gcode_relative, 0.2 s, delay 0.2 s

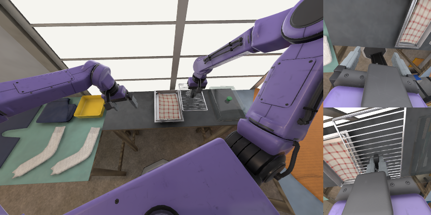R 437 -385 83, 0 0 -100, -38 -93 0, 13. L 459 15 157, -8 -19 -98, -37 -90 21, 94. Camera 114 -29 612, 49 -22 -84, -40 -92 0

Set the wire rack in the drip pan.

T1 G91 G1 X4.5 Y29.7 Z0.1 A0.0 B0.0 C0.0 S0.0
